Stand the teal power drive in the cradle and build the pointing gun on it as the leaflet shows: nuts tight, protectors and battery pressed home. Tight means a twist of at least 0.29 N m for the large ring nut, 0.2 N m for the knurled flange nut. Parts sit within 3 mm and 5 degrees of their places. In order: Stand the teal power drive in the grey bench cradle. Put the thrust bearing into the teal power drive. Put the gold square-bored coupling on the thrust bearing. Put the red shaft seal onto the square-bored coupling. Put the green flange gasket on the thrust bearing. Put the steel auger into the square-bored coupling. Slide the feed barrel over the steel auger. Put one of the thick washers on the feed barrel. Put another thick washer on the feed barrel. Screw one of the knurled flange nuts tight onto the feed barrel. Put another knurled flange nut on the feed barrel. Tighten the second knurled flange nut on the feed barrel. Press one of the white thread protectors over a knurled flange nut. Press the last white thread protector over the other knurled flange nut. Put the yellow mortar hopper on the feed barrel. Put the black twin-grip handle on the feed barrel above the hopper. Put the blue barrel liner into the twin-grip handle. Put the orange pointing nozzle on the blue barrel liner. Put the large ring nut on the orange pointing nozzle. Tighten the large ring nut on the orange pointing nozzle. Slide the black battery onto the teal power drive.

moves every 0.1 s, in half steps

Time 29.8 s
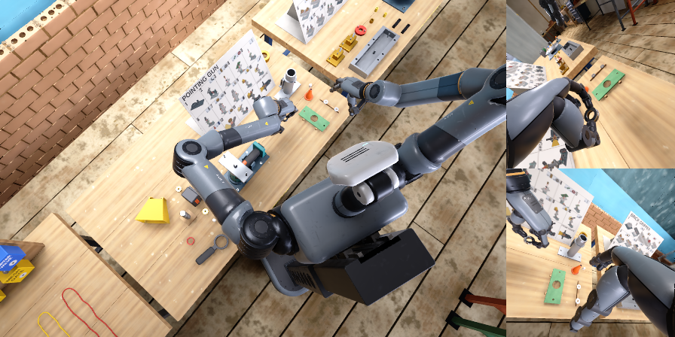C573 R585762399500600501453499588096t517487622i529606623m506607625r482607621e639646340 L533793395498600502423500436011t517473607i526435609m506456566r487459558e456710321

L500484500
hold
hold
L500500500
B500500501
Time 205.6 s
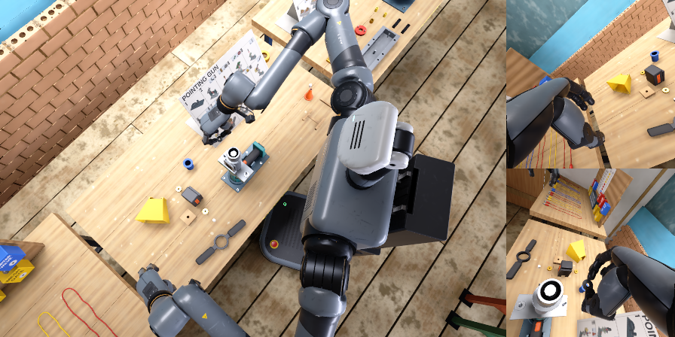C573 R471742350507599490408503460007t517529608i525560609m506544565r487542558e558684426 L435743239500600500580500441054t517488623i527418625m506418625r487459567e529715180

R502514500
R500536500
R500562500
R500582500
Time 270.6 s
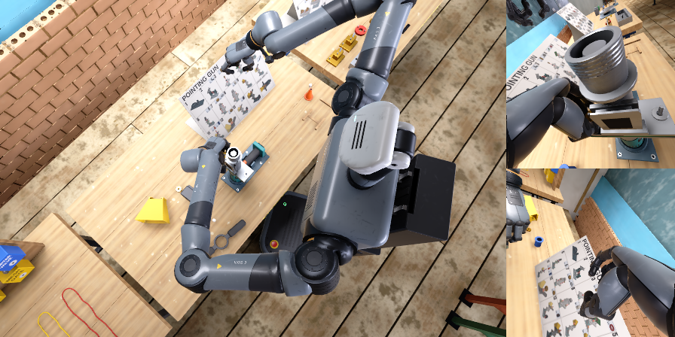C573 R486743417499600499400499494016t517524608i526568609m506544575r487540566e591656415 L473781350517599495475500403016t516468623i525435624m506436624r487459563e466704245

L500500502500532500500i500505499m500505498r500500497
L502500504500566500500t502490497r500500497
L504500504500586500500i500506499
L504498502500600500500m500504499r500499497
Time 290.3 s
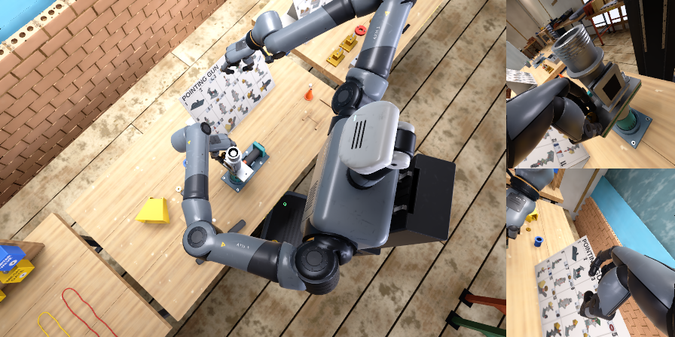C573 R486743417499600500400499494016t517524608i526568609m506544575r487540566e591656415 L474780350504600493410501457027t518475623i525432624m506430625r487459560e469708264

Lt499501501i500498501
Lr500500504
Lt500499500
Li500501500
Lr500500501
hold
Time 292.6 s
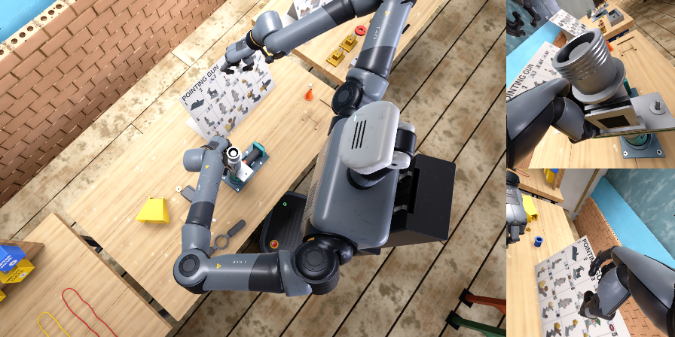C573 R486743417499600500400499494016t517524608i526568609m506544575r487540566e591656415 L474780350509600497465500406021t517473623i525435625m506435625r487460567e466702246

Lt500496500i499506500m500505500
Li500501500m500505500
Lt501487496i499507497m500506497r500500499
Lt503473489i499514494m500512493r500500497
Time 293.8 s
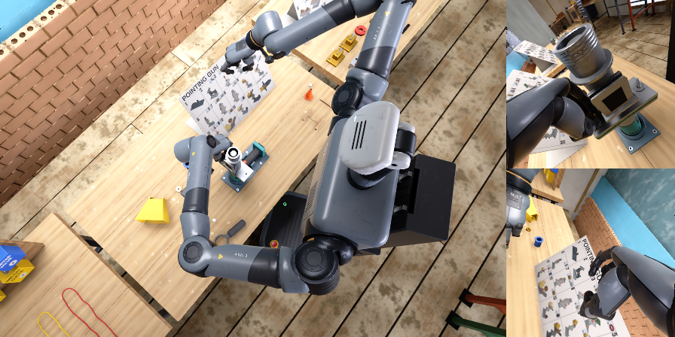C573 R486743417499600500400499494016t517524608i526568609m506544575r487540566e591656415 L474780350506600494427501431010t520467622i525441624m506438624r487460559e467706255

hold
hold
Lt499467484r500499499
hold
hold
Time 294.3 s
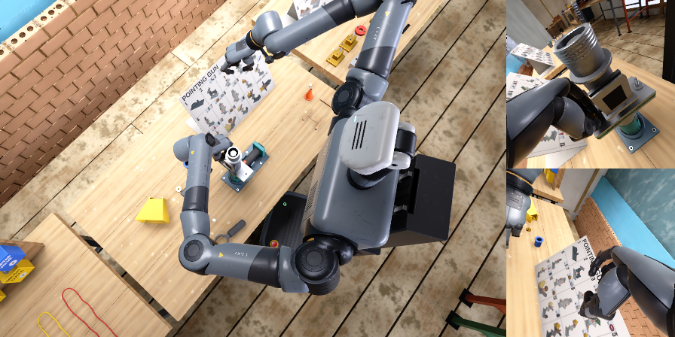C573 R486743417499600500400499494016t517524608i526568609m506544575r487540566e591656415 L474780350506600494426501433010t520467622i525441624m506438624r487458557e468707256

L500498502500516500500
L498498502500532500500
L498498502500538500500
L500498502500536500500e506496538
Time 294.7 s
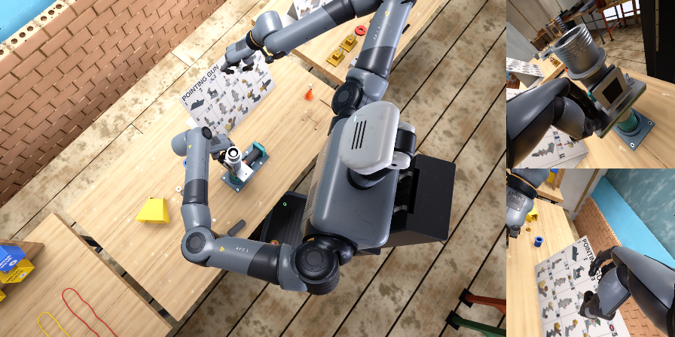C573 R486743417499600500400499494016t517524608i526568609m506544575r487540566e591656415 L474780349505600493413501450010t520467622i525442624m506438624r487458557e469708261

L500498502500524500500t498467484r500499499
hold
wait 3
Lt498482494i499508497m500510496
Lt500499500i500500501m500501500
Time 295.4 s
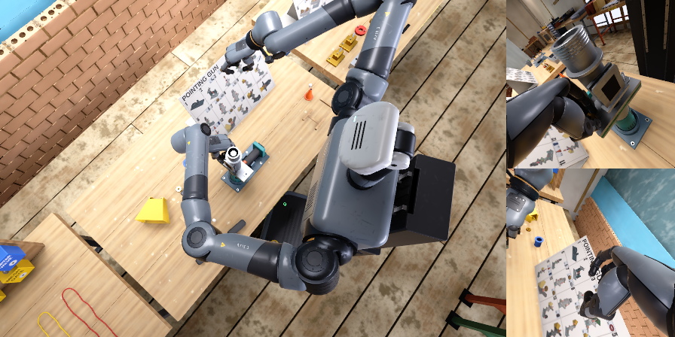C573 R486743417499600500400499494016t517524608i526568609m506544575r487540566e591656415 L474780349505600493410501456011t520467623i525442624m506438624r486457556e469707264

Lt500501500i500499500m500499500
Lt500501500i500499500m500498500
Lt499501499i500498499m500498499
Lt499502499i500498499m500498499
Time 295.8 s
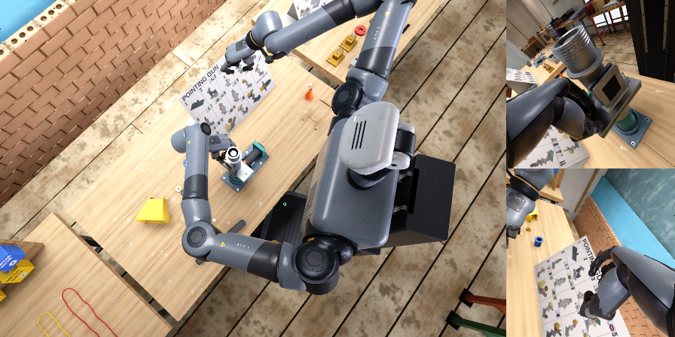C573 R486743417499600500400499494016t517524608i526568609m506544575r487540566e591656415 L474780350505600493410501456016t521470623i525439624m506435624r486457556e469707264

Lt498506500i501492500m500493500r500502504
Lt497507501i501490501m500494501r500503506
Lt497505501i501492501m500498501r500502507
Lt498501500i500498500r500501506
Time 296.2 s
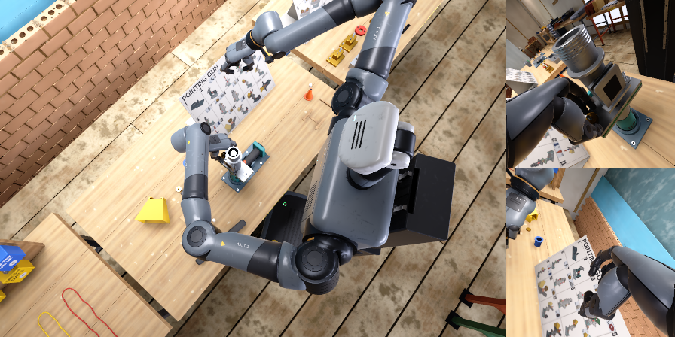C573 R486743417499600500400499494016t517524608i526568609m506544575r487540566e591656415 L474780350505600493410501456030t518477623i526430625m506429625r487460562e469707264

Lr500500504
Li500501500r500500503
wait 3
Lt500500501
hold
hold
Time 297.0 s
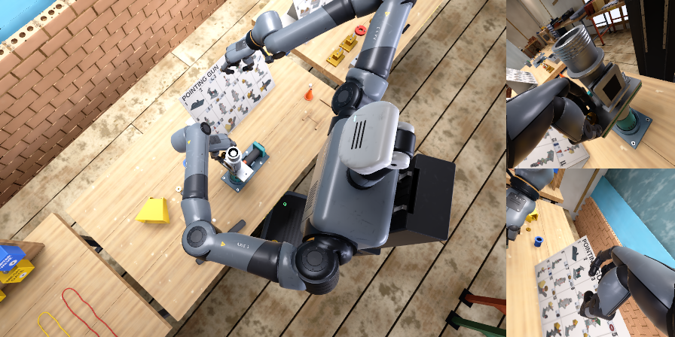C573 R486743417499600500400499494016t517524608i526568609m506544575r487540566e591656415 L474780350505600493410501456029t517476624i526430625m506431625r487460567e469707264

hold
L500500500500498502500
L500500500500490502500
L500500498500456500500
L500502498500420500500e484486424
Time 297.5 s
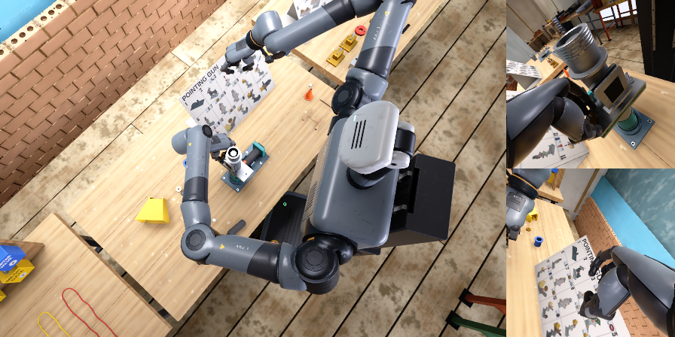C573 R486743417499600499400499494016t517524608i526568609m506544575r487540566e591656415 L474780350505600493417500443029t517476624i526430625m506431625r487460567e468707260

L500500496500410500500
L500500496502414500500
L502500500502438500500
L504498502
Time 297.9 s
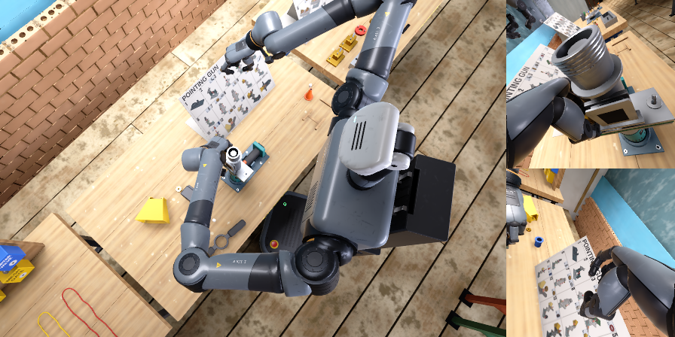C573 R486743417499600500400499494016t517524608i526568609m506544575r487540566e591656415 L474780349508600496464500407029t517476624i526430625m506431625r487460567e466702246

L502500502502494500500
hold
hold
hold
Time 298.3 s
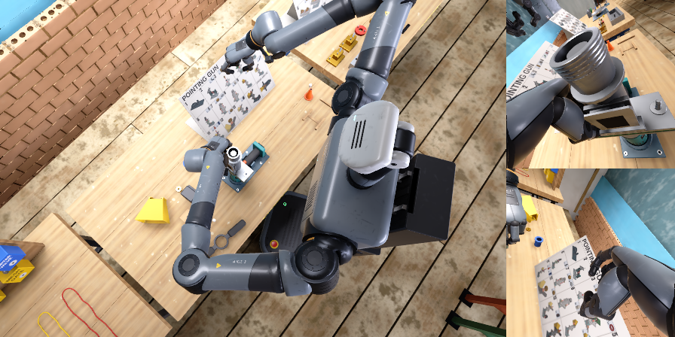C573 R486743417499600499400499494016t517524608i526568609m506544575r487540566e591656415 L474780350508600497466500406029t517476624i526430625m506431625r487460567e466702246

L500498500
Lt500496500i500502500m500503500
Lt500494500i500505500m500505500
Lt500494500m500505500
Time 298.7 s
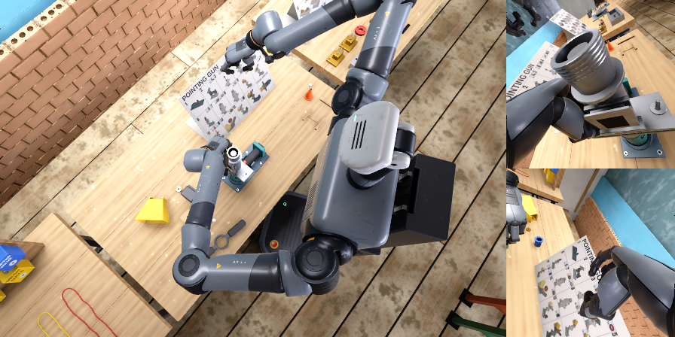C573 R486743417499600500400499494016t517524608i526568609m506544575r487540566e591656415 L474780350508600497466500406023t517473624i525432625m506433625r487460567e466702246

Lt500494500i500505500m500505500
Lt500499500i500505500m500506500
Li500505500m500500499
Lt500491497i500503499m500504498
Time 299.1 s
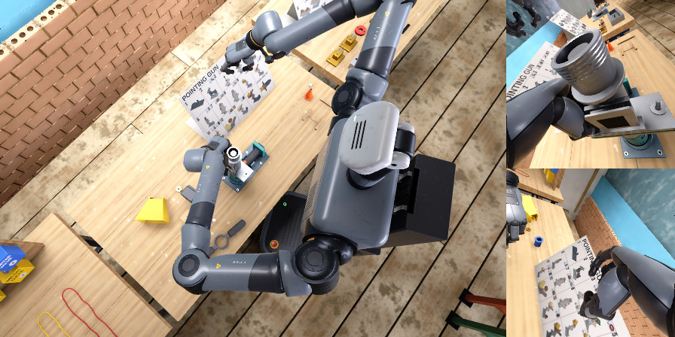C573 R486743417499600500400499494016t517524608i526568609m506544575r487540566e591656415 L474780350508600498466501406018t517471624i525437625m506436625r487460567e466702246

Lt502475491i499509497m500511495r500500498
Lt503469488i499512495m500514494r500500497
Lm500514494
L500498500500504500500t504472489r500500497
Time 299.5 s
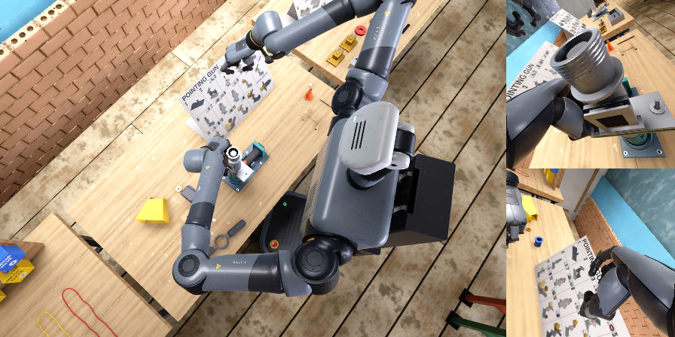C573 R486743417499600500400499494016t517524608i526568609m506544575r487540566e591656415 L474780350508600498466500406013t516468623i525438624m506437624r487460564e466702246

L500498500500518500500r500500497
L500500500500532500500r500500497
L502498500500540500500
L502498500500538498500t503473489r500500497
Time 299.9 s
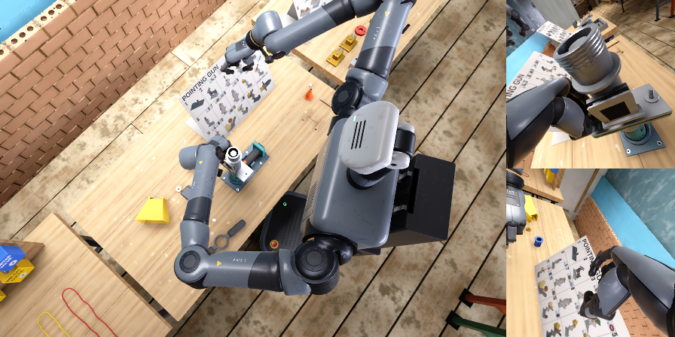C573 R486743417499600500400499494016t517524608i526568609m506544575r487540566e591656415 L474780350507600496447501415013t519467623i525438624m506437624r487460561e466704249

L504498500500524498500t502470487i499515495m500515493
Lt501467484i499517493m500516492r500499497
Lt501463481i498519492m500517491
Lm500517492r500499499
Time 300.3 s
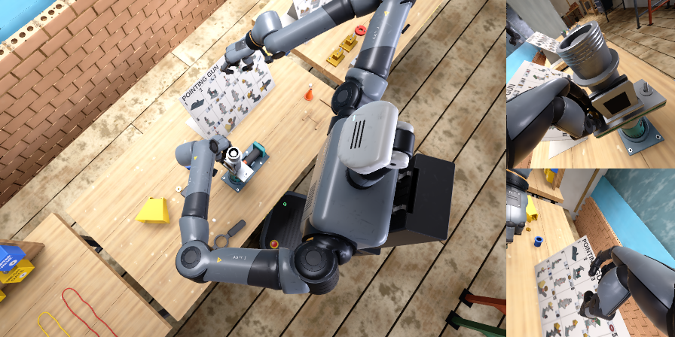C573 R486743417499600500400499494016t517524608i526568609m506544575r487540566e591656415 L473780350507600496439501421012t520467623i525438624m506438624r487459557e467705251

Lr500499499
Lt500464482r500498499
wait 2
L504498500498516500500
L504498500498530500500
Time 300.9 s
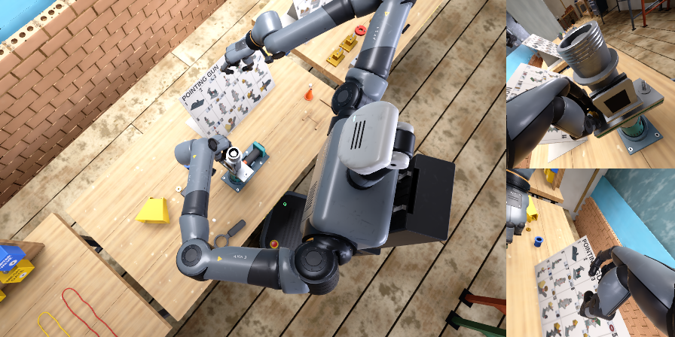C573 R486743417499600500400499494016t517524608i526568609m506544575r487540566e591656415 L473780350507600495433501426012t520467623i525438624m506438624r486457556e467705253

L504500500500536500500e504502534
L504500500500534500500
L504498498500522500500
Lt498464482
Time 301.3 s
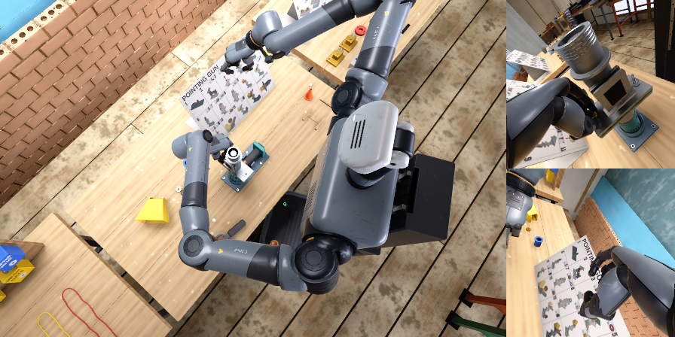C573 R486743417499600499400499494016t517524608i526568609m506544575r487540566e591656415 L474780350506600494420501440012t520467623i525439624m506438624r486457556e468706258

hold
Li499516494
Lm500520490
Li499509496m500522489
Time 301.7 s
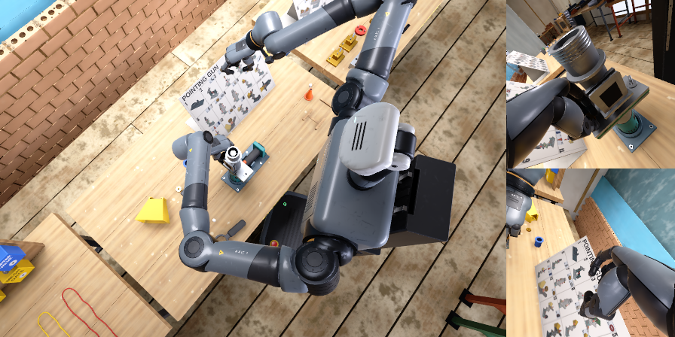C573 R486743417499600500400499494016t517524608i526568609m506544575r487540566e591656415 L474780349506600494420501440009t516466623i524445622m506436625r486457556e468706258

hold
hold
hold
L500500500500500500500
hold
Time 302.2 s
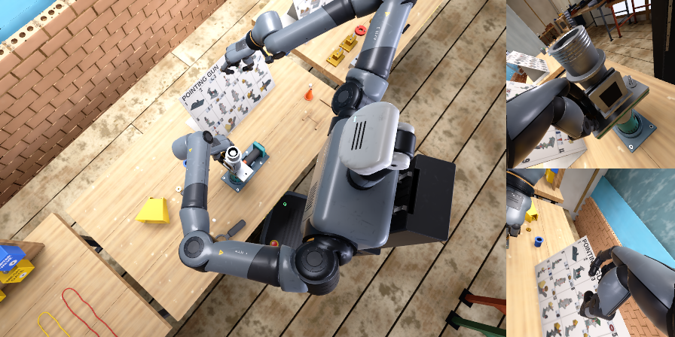C573 R486743417499600500400499494016t517524608i526568609m506544575r487540566e591656415 L474780349507600494420502440009t516466623i524444622m506436625r486457556e468706258

L500500502
hold
Lt503469486i500507498m500520491
Lt501486496i500503499m500509497
Lt500501500i500500499m500500501
Li500499500m500499500
Lt500501500i500498500m500498500
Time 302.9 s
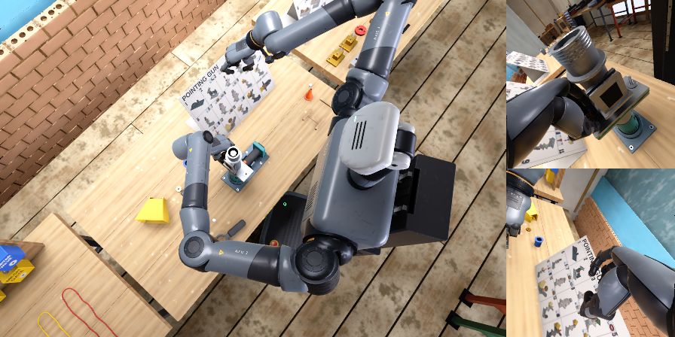C573 R486743417499600500400499494016t517524608i526568609m506544575r487540566e591656415 L474780349506600494420502440013t516469624i524443622m506435626r486457556e468706258

Lt500501499i500498500m500498499
Lt500504499i500495500m500496499
Lt500508500i501488502m500494500r500501505
Li501486502m500497500
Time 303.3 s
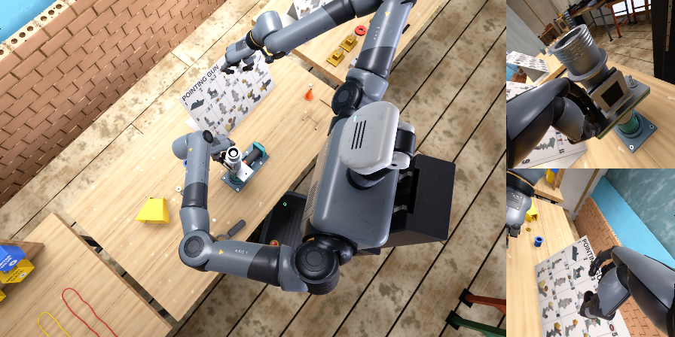C573 R486743417499600500400499494016t517524608i526568609m506544575r487540566e591656415 L474780349506600494420502440026t516474623i525434624m506429625r487458559e468706258

Lt501504501i501491502m500500499r500501505
Li500499501m500502500r500501505
Lm500501500r500501505
Lt500499500r500501504
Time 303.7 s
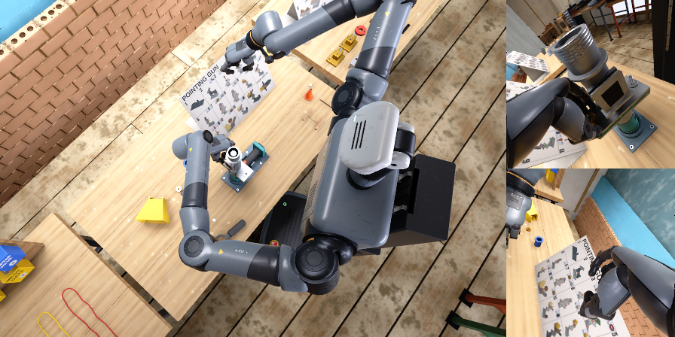C573 R486743417499600500400499494016t517524608i526568609m506544575r487540566e591656415 L474780349506600494420501440030t517477624i526430625m506430625r487459565e468706258

Lr500501502
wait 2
L500500502500498500500
L500498504500492502500
L500498504498468502500
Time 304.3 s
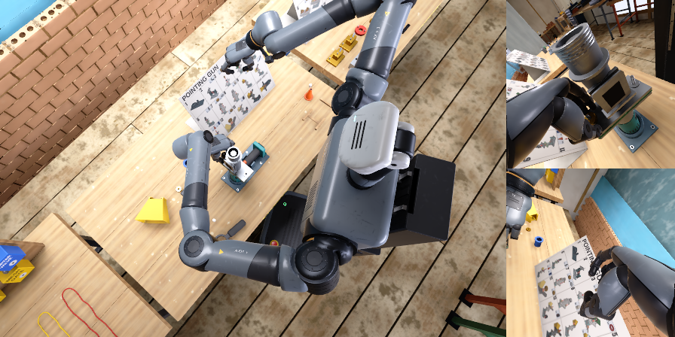C573 R486743417499600500400499494016t517524608i526568609m506544575r487540566e591656415 L474780350506600494422501438029t517476624i526430625m506430625r487460567e468706258

L500500500500440500500
L500500498500428500500e490476442
L500500496500430500500
L500500500502458500500
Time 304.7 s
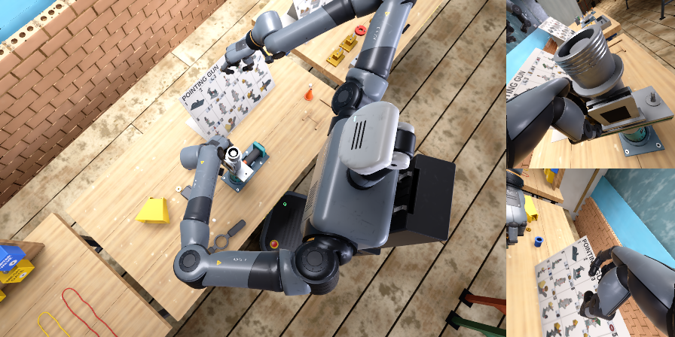C573 R486743417499600500400499494016t517524608i526568609m506544575r487540566e591656415 L474780350508600496460499408029t517476624i526430625m506430625r487460567e466702247

L502500502502486500500
hold
L500500500
hold
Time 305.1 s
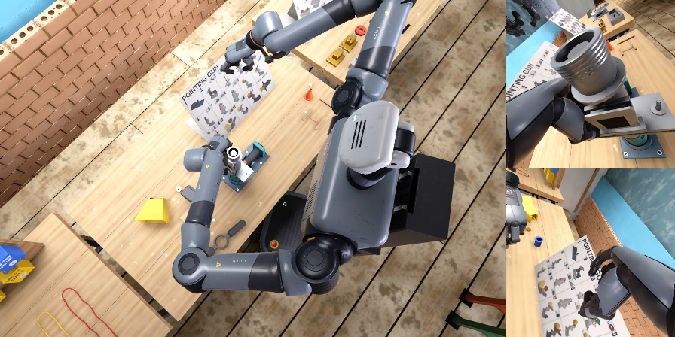C573 R486743417499600499400499494016t517524608i526568609m506544575r487540566e591656415 L474781350508600497466500406029t517476624i526430625m506430625r487460567e466701246

hold
Lt500497500i500504500m500503500
Lt500494500i499506500m500505500
Li499506500m500505500
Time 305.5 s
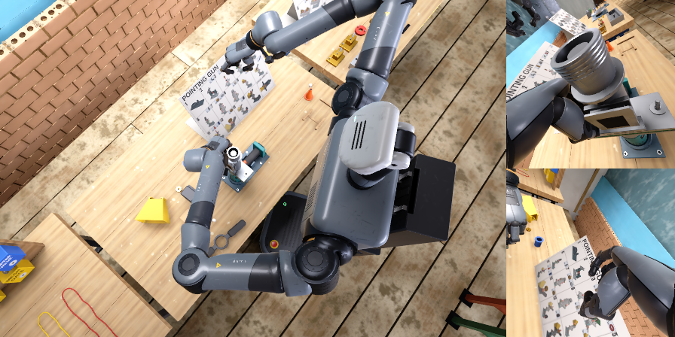C573 R486743417499600500400499494016t517524608i526568609m506544575r487540566e591656415 L474780350508600497466500406024t517474624i525434625m506433625r487460567e466701246

Lt500495500i499506500m500505500
Lt500498500i499506500m500505500
Li500502500m500501500
Lt501484495i499508497m500506497r500500499
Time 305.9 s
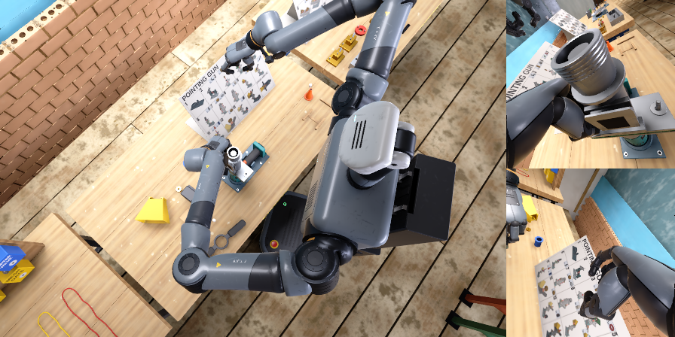C573 R486743417499600500400499494016t517524608i526568609m506544575r487540566e591656415 L474780350508600497466500406018t517471624i525438626m506437625r487460566e466701246

Lt503470488i499515494m500513494r500500497
L498500498500502500500t505461481i498520491m500518491
L498498500500516500500r500500497
L498498502500532500500i498520492m500519490r500500497
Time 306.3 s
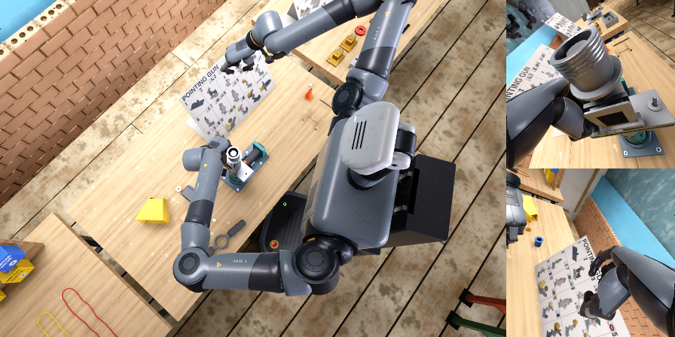C573 R486743417499600500400499494016t517524608i526568609m506544575r487540566e591656415 L474781350508600496458500409012t518467623i525440624m506437624r487460563e466702247

L498498502500542500500m500520490r500500497
L500498502500540500500r500500497
L502498502500524500500
L502498500500510500500t502467485i498519492m500516493r500499497
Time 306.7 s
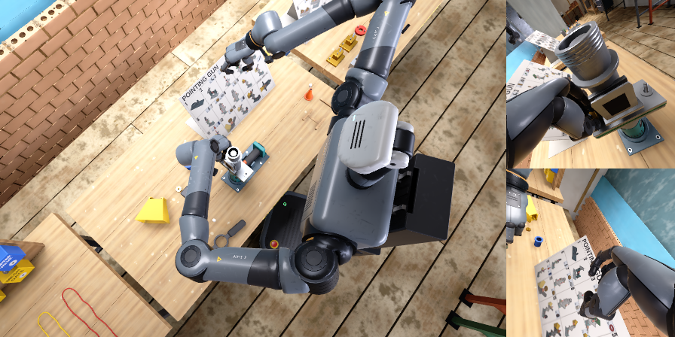C573 R486743417499600500400499494016t517524608i526568609m506544575r487540566e591656415 L474781350507600495439501421012t519468623i525439625m506439624r487460560e467705252

Lt502464482i498521491m500517492
hold
Lr500499499
L502498500500500500500
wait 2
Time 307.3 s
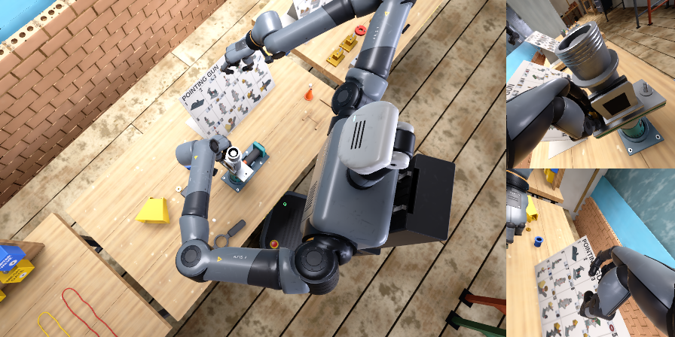C573 R486743417499600500400499494016t517524608i526568609m506544575r487540566e591656415 L474780350507600495439501421012t519468623i525439625m506439624r487458557e467705252

L502498498500516500500
L502498500500532500500e502498530
L502498500500538500500
L504498498500536500500t500464482m500516492r500499499
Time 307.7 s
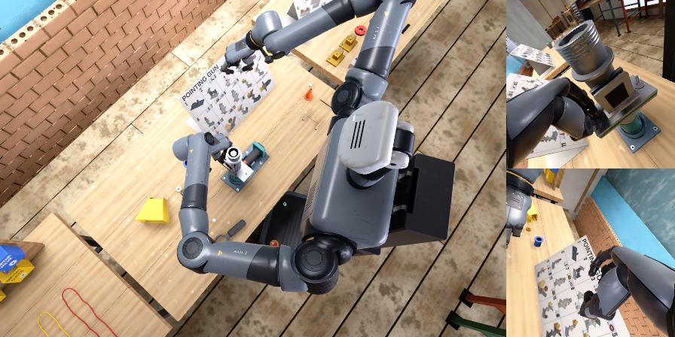C573 R486743417499600499400499494016t517524608i526568609m506544575r487540566e591656415 L473781350506600494423501436012t521468623i525439625m506440624r487458557e467705257

L504498498498522500500
hold
L504498496500504500500
hold
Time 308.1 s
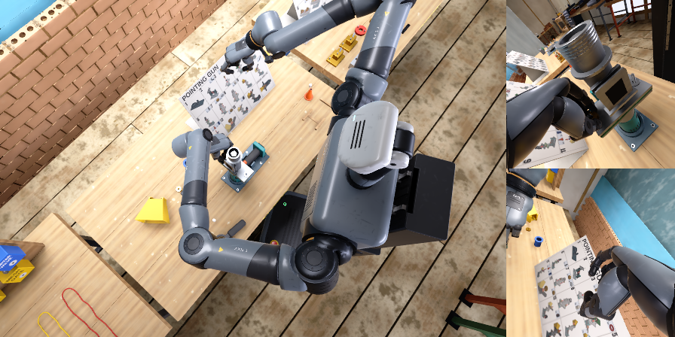C573 R486743417499600500400499494016t517524608i526568609m506544575r487540566e591656415 L474780350506600494419501441012t520468623i525439625m506440624r486457556e468706259

Lt498464482m500514493
hold
hold
L502498498500500500500
Lt497464482
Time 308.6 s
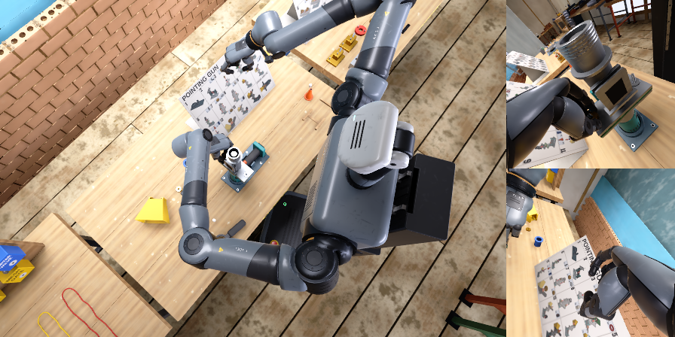C573 R486743417499600499400499494016t517524608i526568609m506544575r487540566e591656415 L474780350506600494420501440012t520468623i525439625m506440624r486457556e468706259

hold
hold
Lt498477491i499513495m500509496
Lt500496499i500502499m500502499
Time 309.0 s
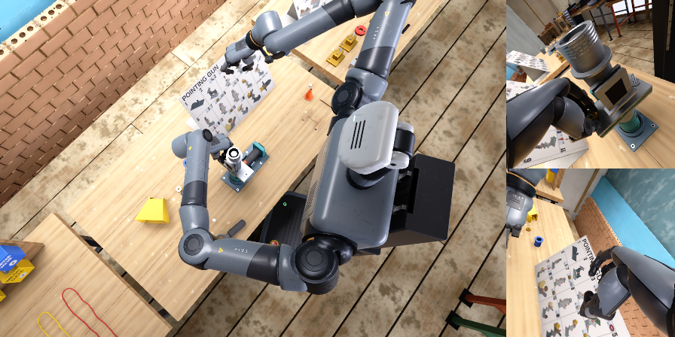C573 R486743417499600500400499494016t517524608i526568609m506544575r487540566e591656415 L473780350506600494420501440013t518468623i525438625m506440624r486457556e468706259

Lt501501500i500499500m500499500
Lt501501500i500499500
L502500498t500501500i500499500m500498500
Lt500501500i500498500m500499500
